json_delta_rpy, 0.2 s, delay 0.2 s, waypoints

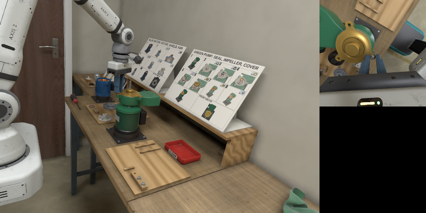R 487 147 1007, -1 -1 -100, -83 -56 1, 16. Camera 137 -709 1292, 52 78 -35, 85 -51 14

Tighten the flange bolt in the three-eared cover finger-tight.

{"arm": {"position": {"x": -0.3, "y": -0.4, "z": 0.3}, "rotation": {"roll": 0.1, "pitch": 0.1, "yaw": 29.8}, "grip": 0.00}}
